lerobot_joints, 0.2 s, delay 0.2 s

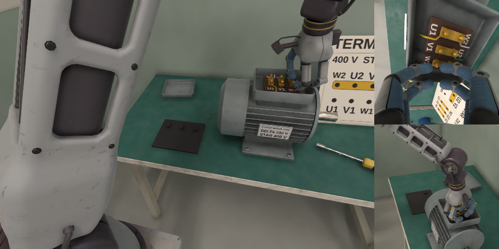R joints 38 25 92 3 51 -55, 810 -375 231, 19 -10 -98, 95 28 16, 12, tips 19 -14 130, 18 14 130, -18 13 130, -18 -13 131. Torso joints 305. Base. Camera 275 -215 535, 70 23 -68, 25 -96 -7
{"j1.pos": 37.9, "j2.pos": 25.4, "j3.pos": 91.7, "j4.pos": 3.0, "j5.pos": 50.9, "j6.pos": -55.2, "grip.pos": 10, "thumb_x.pos": 18.7, "thumb_y.pos": -14.3, "thumb_z.pos": 130.4, "index_x.pos": 18.4, "index_y.pos": 13.8, "index_z.pos": 130.5, "middle_x.pos": -18.4, "middle_y.pos": 13.2, "middle_z.pos": 130.1, "ring_x.pos": -18.4, "ring_y.pos": -13.3, "ring_z.pos": 130.9, "t1.pos": 305.2, "forward.pos": 0.0, "left.pos": 0.0, "turn_left.pos": 0.0}

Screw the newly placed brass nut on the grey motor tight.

{"j1.pos": 37.0, "j2.pos": 27.2, "j3.pos": 89.0, "j4.pos": 1.6, "j5.pos": 54.3, "j6.pos": -67.6, "grip.pos": 10, "thumb_x.pos": 18.7, "thumb_y.pos": -14.3, "thumb_z.pos": 130.4, "index_x.pos": 18.4, "index_y.pos": 13.9, "index_z.pos": 130.4, "middle_x.pos": -18.4, "middle_y.pos": 13.3, "middle_z.pos": 130.1, "ring_x.pos": -18.4, "ring_y.pos": -13.2, "ring_z.pos": 131.0, "t1.pos": 305.2, "forward.pos": 0.1, "left.pos": 0.0, "turn_left.pos": 0.0}
